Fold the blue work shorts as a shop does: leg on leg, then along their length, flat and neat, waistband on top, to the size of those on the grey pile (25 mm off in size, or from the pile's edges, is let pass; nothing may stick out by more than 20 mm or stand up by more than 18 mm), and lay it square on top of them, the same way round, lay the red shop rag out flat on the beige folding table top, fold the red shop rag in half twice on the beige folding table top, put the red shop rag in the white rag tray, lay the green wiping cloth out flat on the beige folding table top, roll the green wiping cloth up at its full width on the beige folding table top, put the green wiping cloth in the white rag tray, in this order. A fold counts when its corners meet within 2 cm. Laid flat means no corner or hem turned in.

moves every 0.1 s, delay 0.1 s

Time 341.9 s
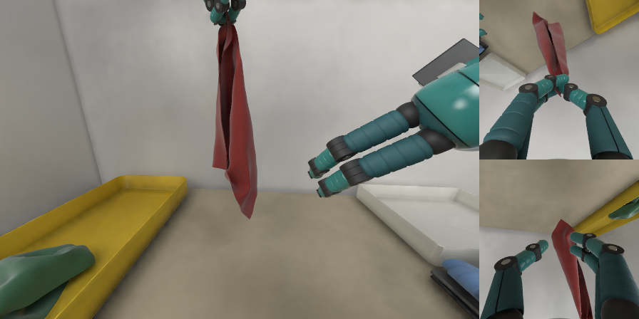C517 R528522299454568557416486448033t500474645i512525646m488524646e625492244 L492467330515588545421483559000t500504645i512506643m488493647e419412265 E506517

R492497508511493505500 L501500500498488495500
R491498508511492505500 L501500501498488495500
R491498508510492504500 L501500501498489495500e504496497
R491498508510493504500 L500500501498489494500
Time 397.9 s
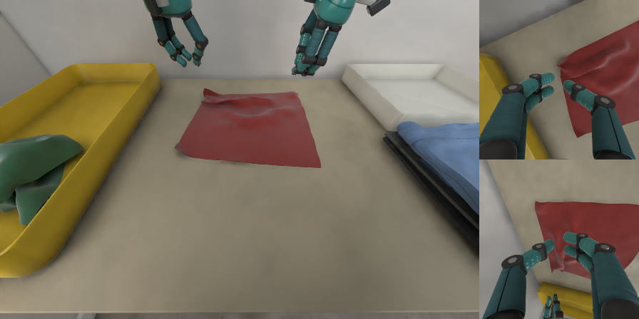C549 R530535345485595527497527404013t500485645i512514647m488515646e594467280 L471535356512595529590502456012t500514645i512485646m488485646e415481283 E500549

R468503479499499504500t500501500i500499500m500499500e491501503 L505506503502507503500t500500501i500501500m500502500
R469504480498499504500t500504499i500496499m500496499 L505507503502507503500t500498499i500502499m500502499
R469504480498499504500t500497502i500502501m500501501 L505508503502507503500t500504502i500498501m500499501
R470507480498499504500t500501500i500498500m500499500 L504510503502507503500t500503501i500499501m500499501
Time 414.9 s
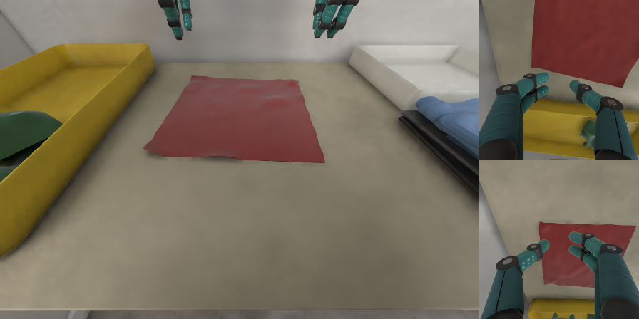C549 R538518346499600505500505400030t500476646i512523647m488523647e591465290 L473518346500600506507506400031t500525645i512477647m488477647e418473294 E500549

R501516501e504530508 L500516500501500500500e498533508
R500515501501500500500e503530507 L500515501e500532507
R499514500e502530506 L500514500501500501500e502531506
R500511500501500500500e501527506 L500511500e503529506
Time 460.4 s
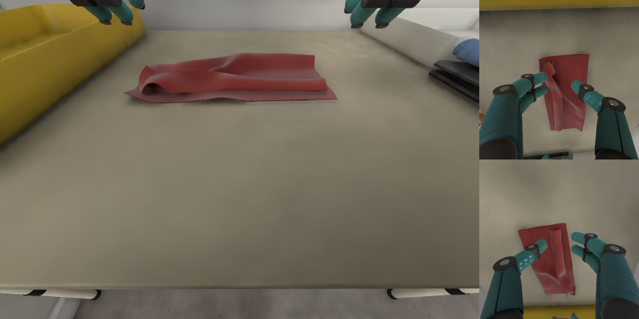C548 R532505309501600505492505400041t500470646i512529646m488528647e603461296 L469505313500600508507492599041t500530645i512472647m488472647e397462295 E500549

R491511508499496500500 L522511501498496500500e518495511
R491513508499496500500 L521514501498496500500
R492514508499496500500 L518515502498496499500
R494517506499496500500 L515516502498497499500
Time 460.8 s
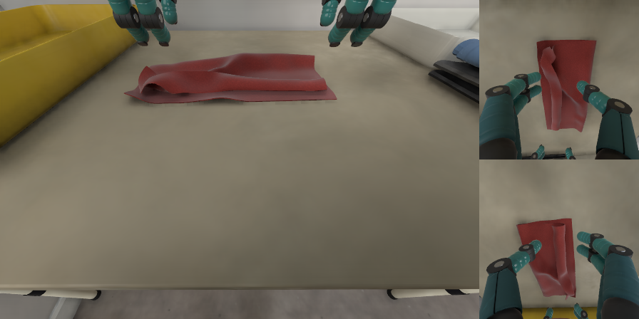C548 R528509313500600503498503400055t500463646i512535646m488536646e600464298 L478509313500600505501495600055t500537645i512464646m488465647e405462300 E500549

R494517505499496501500 L511516501498497500500
R496517503499497501500 L509517500498497500500
R497518502500498500500 L506518501
R498517501 L505518501
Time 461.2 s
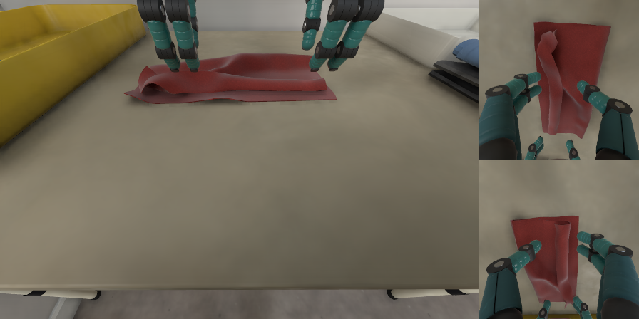C548 R525517315499600501504501400055t500463646i512535646m488536646e598468298 L483517314500600501496498600056t500537645i512464646m488464647e410467301 E500549

R499515500 L502515500
R500512500 L501512499
R500506500
L500502500
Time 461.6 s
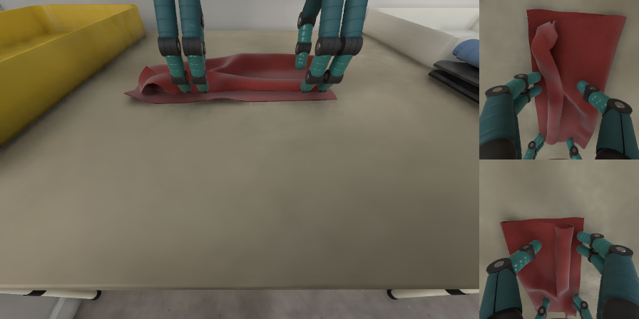C548 R525524315499600501504501400055t500463646i512535646m488536646e597472298 L485524314500600501496499600056t500537645i512464646m488464647e411471301 E500549

hold
R500500500
hold
R500501500 L500501500
R500503500 L500502500
R500503500 L500503500
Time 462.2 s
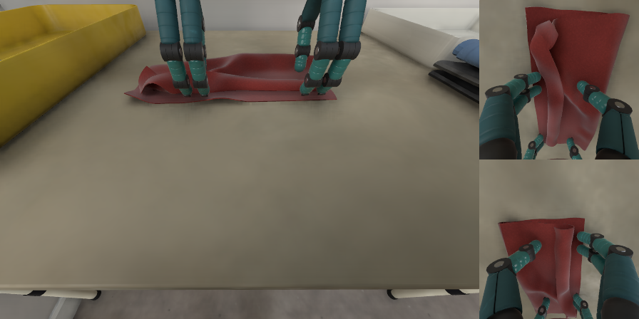C548 R525524315499600501504501400055t500463646i512535646m488536646e597472298 L485524314500600502496498600056t500537645i512464646m488464647e411471301 E500549

R500503500 L500503500
R500503500 L500503500
R500503500 L500503500
L500503500
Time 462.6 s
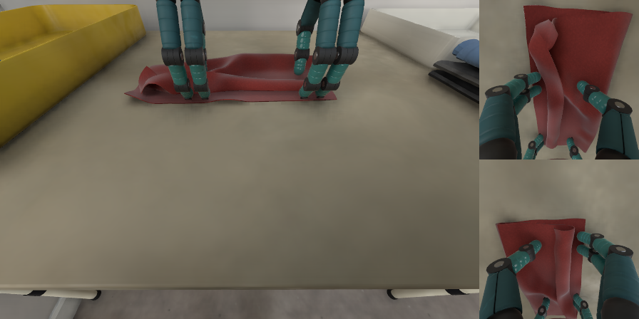C548 R525526315499600501504501400055t500463646i512535646m488536646e597473298 L485525314500600501496499600056t500537645i512464646m488464646e411472301 E500549

Ri500501501
hold
Ri500502501 L500503500500499500500
Rm500501501 Lm500499500
Li500499501
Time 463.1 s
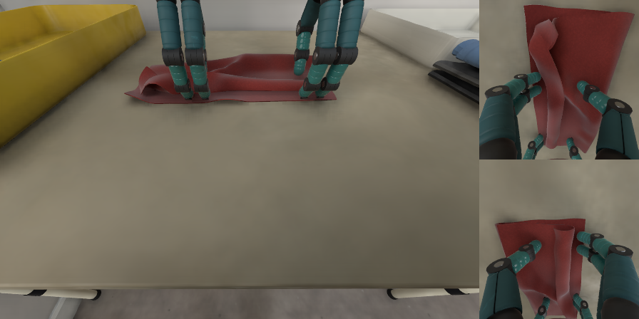C548 R525526315499600501504501400055t500463646i512535646m488536646e597473298 L485525314500600501496499600055t500537645i512465646m488465646e411472301 E500549

Rt500496500i500506501m500505501 Lt500504500i500494501m500494501
Rt500493500i500511501m500509501 L500502500t500511500i500486500m500486500
R500502500i500512501m500511501 Li500484500m500484500
Ri500511500m500510500 Li500484500m500485500
Ri500508500m500508500 Li500489500m500489500
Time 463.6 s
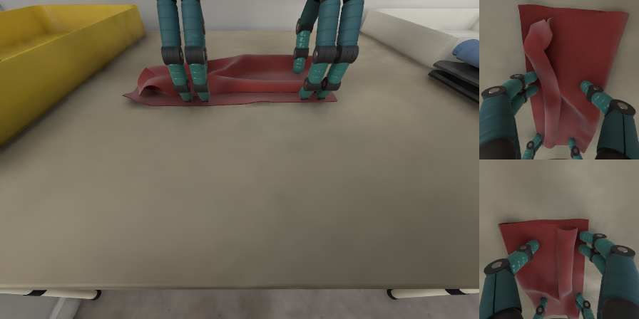C548 R525525315499600501504501400066t500458646i512541647m488541647e597473298 L485525314500600501495499600072t500545645i512456646m488455646e411472301 E500549

R500502499
Ri500503500m500503500 Lt500499500i500497500m500497500
Rt500504500i500498500m500498500 Lt500492500i500507500m500507500
Rt500510499i500492500m500492500 Lt500485499i500514500m500514500
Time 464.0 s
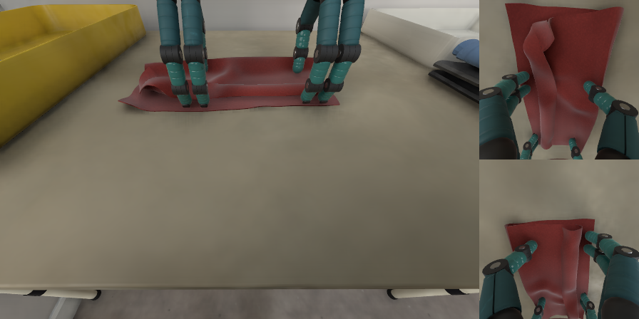C548 R525525315499600501504501400074t500456646i512548647m488547647e597473298 L485525314500600501495499600084t500547645i512446646m488446646e411472301 E500549

Rt500516498i500487499m500487499 Lt500478497i500521500m500521500
Rt500514498i500487499m500487499 Lt500481497i500518500m500518500
R500502501i500490499m500490499 Lt500486498i500516499m500516499
R500502501i500493500m500493500 Li500511499m500511499
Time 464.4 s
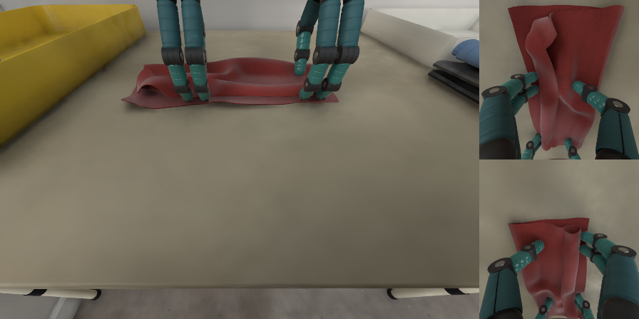C549 R521528315499600501504501400051t500470644i512538646m488538646e593475297 L481528314500600500496500600048t500527643i512462646m488462646e407474301 E500549

Rt500485502i500507501m500507501 Lt500497500
Rt500483502i500511501m500512501 Lt500499501i500505500m500504500
Ri500514501m500514501 Lt500501502i500502501
Ri500512500m500512500 Lt500502502m500501501
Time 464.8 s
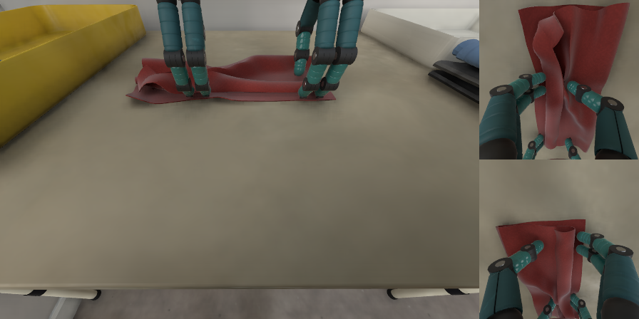C548 R524526315499600501504501400057t500463645i512537646m488537646e597473298 L485526314500600501495499600032t500521643i512472645m488472645e411472301 E500549

hold
Ri500505500
Rt500499500
Ri500501501m500501501
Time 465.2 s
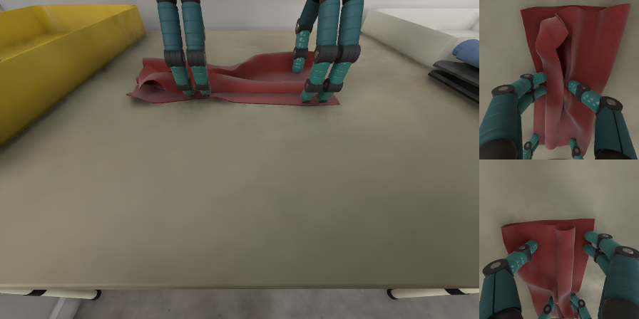C548 R524526315499600501504501400074t500457645i512547646m488547646e597473298 L485526314500600501495499600033t500523645i512473646m488473646e411472301 E500549

Ri500500501m500500501 Lt500505501i500497501m500497501
Ri500499501m500499501 Lt500515501i500488501m500488501
Ri500498501m500498500 Lt500524501i500481501m500481501
Rm500498500 Lt500523500i500480500m500480500
Ri500497500m500497500 Lt500514500i500482500m500482500
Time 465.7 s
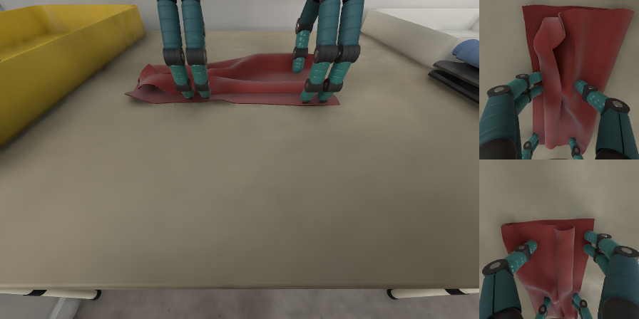C548 R524525315499600501504501400073t500456646i512547647m488547647e597473298 L485525314500600501495499600059t500539646i512463647m488463647e411472301 E500549

Ri500497500m500497500 Li500486499m500487499
Ri500496500m500497500 Li500490499m500490499
Rm500497500 Li500493499
Ri500496500m500497500 Li500496500m500497500
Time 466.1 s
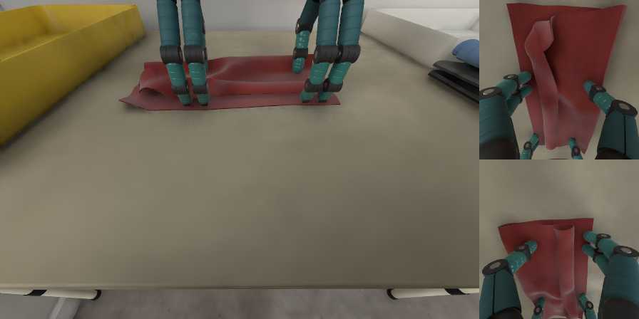C548 R524525315499600500504500400072t500456646i512545647m488545647e597473298 L485526314500600501495499600083t500548646i512449646m488448646e411472301 E500549

Rm500497500 Lt500500499m500497500
Ri500496500m500497500 Lt500495500i500505501m500504501
Ri500496501m500497500 Lt500489499i500512501m500511501
Lt500481498i500518500m500517500
Lt500480497i500519500m500519500
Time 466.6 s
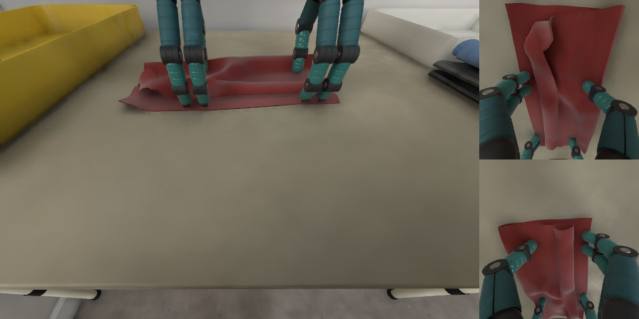C548 R524526315499600501504501400070t500456646i512543646m488543646e597473298 L485525314500600501495499600078t500544646i512449646m488449646e411472301 E500549

Lt500483497i500518499m500517499
Lt500490499i500513499m500513499
Rm500501500 Lt500496500
Lt500499501i500505500m500505500
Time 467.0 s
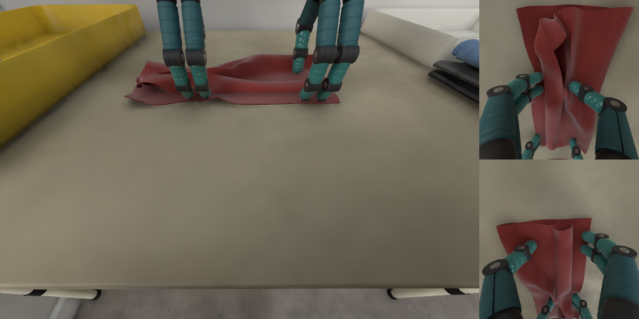C548 R524525315499600500504501400069t500456646i512543647m488542646e597473298 L485526314500600501495499600037t500523643i512469646m488469646e411472301 E500549

Lt500500501
Rm500501500 Lt500501502m500501501
Ri500498500 L500501501i500501501
Lt500501501
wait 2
L500501500
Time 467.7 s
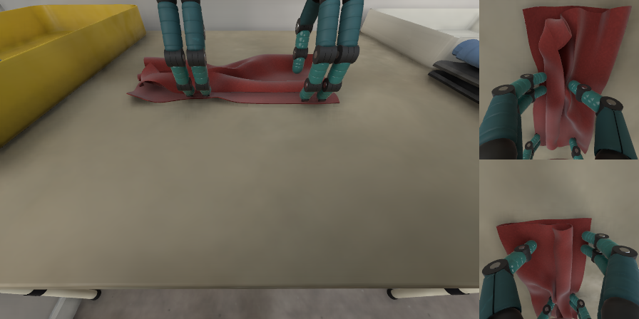C548 R524526315499600501504501400070t500456646i512543647m488542646e597473298 L485525314500600501495499600033t500523645i512473646m488473646e411472301 E500549

hold
Rm500501500
L500500501
hold
hold
L500501500
Lt500501500
Rm500501501
hold
hold
Rm500501500
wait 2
Ri500499500 L500499500
L499498501
L499497501
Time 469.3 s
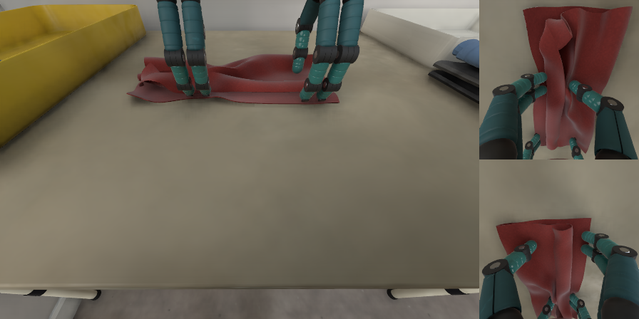C548 R524525315499600501504501400070t500456646i512542647m488543647e597473298 L485525314500600501495499600034t500524645i512474646m488473646e411472301 E500549

Rm500501500 L500496500
L500495500
L500496500t500506500i500497500m500498500
L500497500t500514500i500489500m500489500
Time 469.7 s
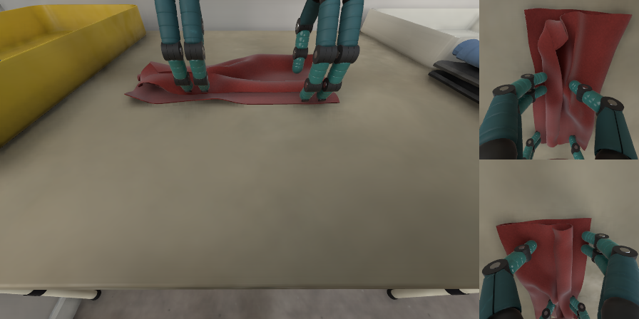C548 R524525315499600501504501400070t500456646i512543646m488543647e597473298 L484524314500600501495499600034t500524645i512474646m488473646e411471301 E500549

L501498500t500522500i500480500m500481500
Lt500519500i500481500m500481500
Ri500499501 L500499500
Lm500494500
